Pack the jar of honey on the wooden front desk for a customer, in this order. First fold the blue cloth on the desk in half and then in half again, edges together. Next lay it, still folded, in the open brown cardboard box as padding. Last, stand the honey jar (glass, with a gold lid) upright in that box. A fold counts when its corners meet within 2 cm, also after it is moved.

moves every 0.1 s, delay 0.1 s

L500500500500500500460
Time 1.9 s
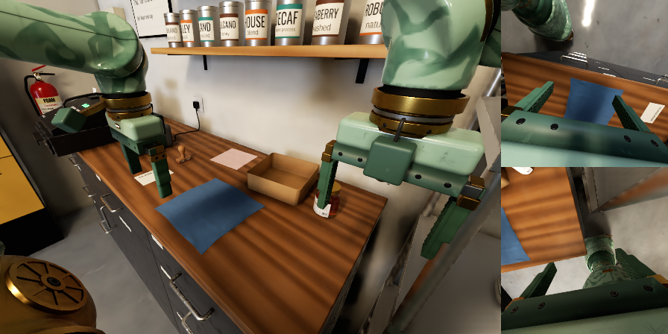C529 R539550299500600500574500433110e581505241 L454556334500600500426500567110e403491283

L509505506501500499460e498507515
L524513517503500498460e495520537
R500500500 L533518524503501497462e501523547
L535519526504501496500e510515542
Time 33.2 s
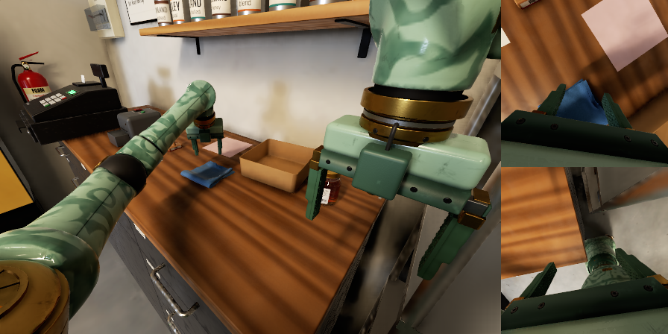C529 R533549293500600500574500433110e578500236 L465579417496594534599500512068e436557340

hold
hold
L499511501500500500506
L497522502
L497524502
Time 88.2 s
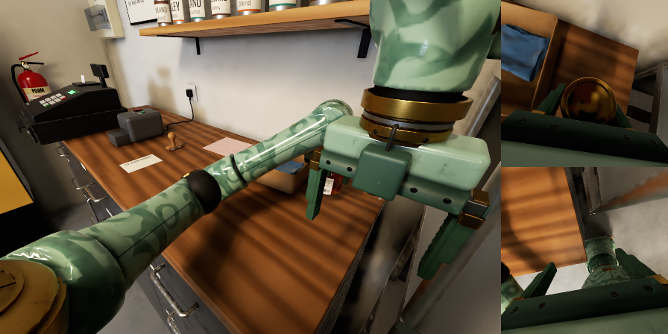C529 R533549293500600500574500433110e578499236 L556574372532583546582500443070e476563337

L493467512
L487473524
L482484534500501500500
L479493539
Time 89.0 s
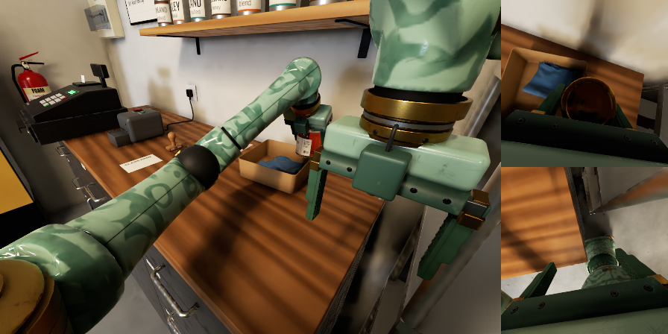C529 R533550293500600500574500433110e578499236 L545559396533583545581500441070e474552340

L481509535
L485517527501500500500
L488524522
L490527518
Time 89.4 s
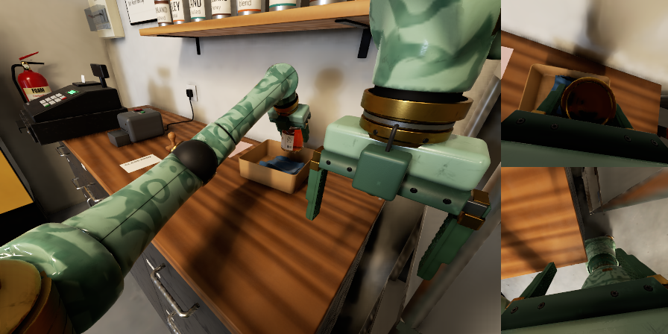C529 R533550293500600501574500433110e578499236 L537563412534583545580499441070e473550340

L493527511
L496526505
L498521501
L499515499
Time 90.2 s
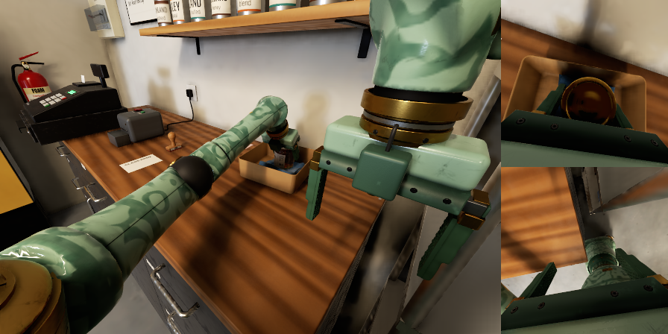C529 R533550293500600500574500433110e578499236 L534582418534582546581500441070e471558340

hold
hold
L500499499
L500502499500500500526
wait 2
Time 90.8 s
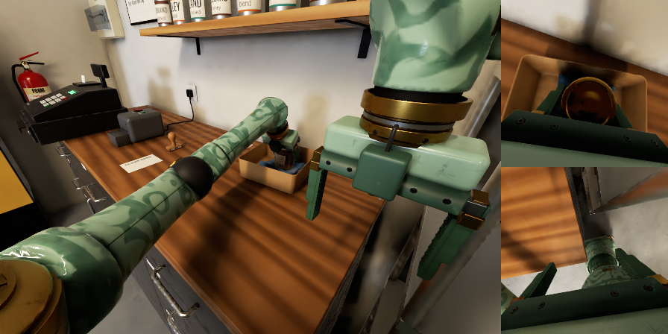C529 R533550293500600500574500433110e578499236 L534582418534582546581500441083e471558340

hold
L499499500
L499497499
L498494497
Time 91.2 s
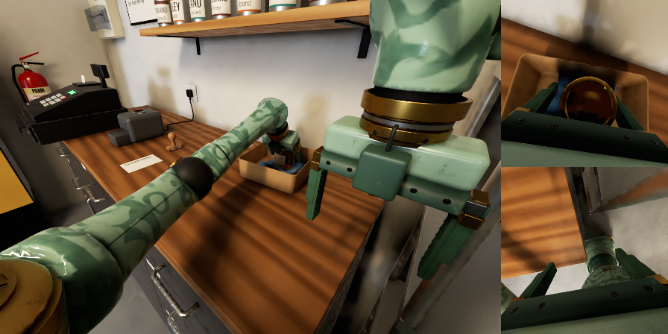C529 R533550293500600500574500433110e578499236 L534583418534582546581500441096e471558340

L495486494
L493478491
L492473489
L491473487
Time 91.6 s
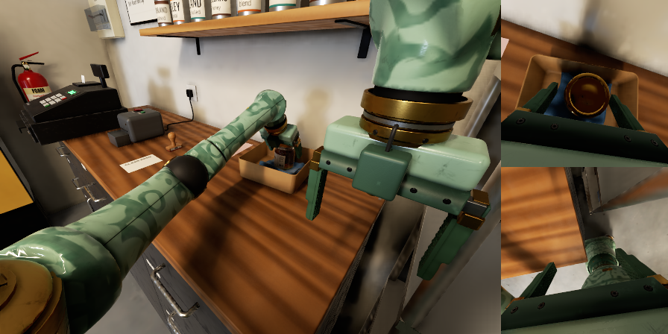C529 R533550293500600500574500433110e578499236 L531576415534582546581500441096e468558341

L488472484
L484470480
L481470475
L480470472
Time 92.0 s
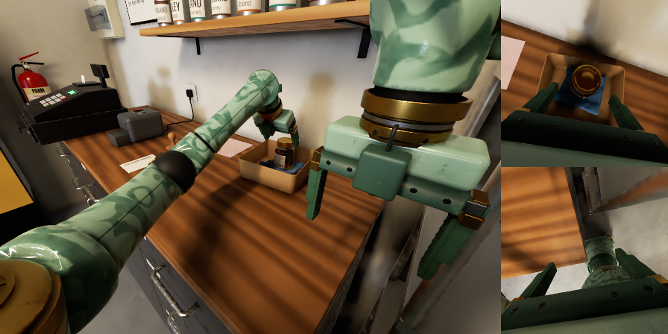C529 R533550293500600500574500433110e578499236 L526563407534582546581500441096e462556342

L479470472
L480472473
L487483483
L496494494
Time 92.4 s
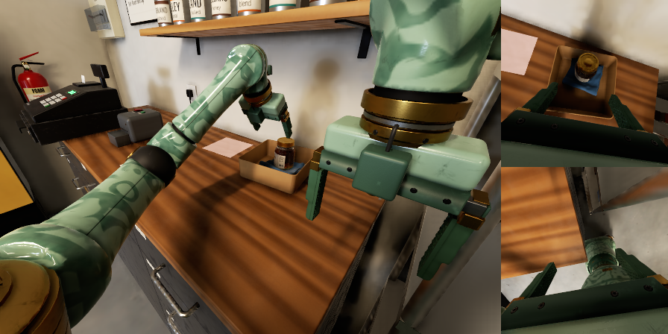C529 R533550293500600500574500433110e578499236 L517551396534582546581500441096e452553343

hold
hold
hold
hold
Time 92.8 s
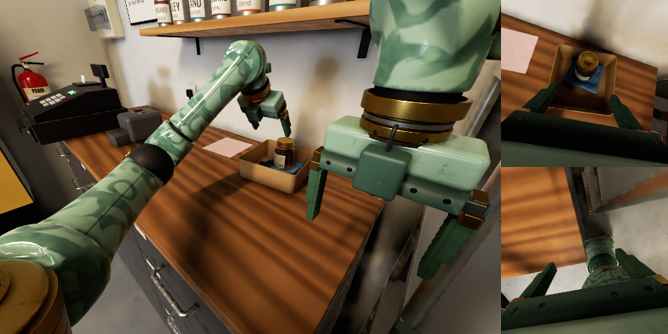C529 R533550293500600500574500433110e578499236 L517551395534582546581500441096e451552343

hold
hold
hold
hold
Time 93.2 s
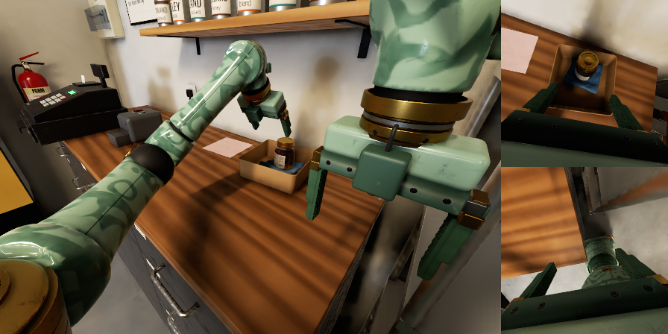C529 R533550293500600501574500433110e578499236 L517551395534582545581500441096e451552343

hold
hold
hold
hold
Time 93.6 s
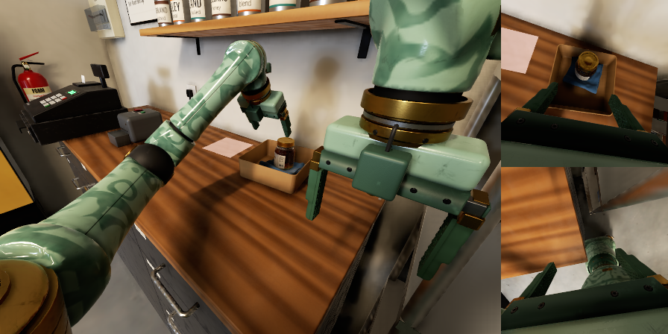C529 R533550293500600501574500433110e578499236 L517551395534582545581500441096e451552343

done
